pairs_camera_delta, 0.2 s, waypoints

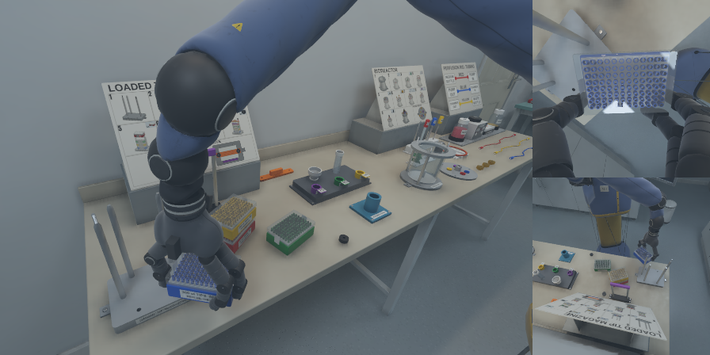R -130 201 482, -5 86 50, 97 17 -20, 101, tips 0 -63 177, 15 75 177, -15 45 178. Base. Camera 542, 4 -86 -50

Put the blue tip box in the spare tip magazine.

position x=-21 y=+15 z=-4 rotation rx=+0.5 ry=-8.9 rz=-4.6 grip=-15 thumb thumb_x=+0 thumb_y=+21 thumb_z=-1 index index_x=+0 index_y=-33 index_z=+1 middle middle_x=+0 middle_y=+0 middle_z=+0 | base forward=+0 left=+0 turn_left=+0.0
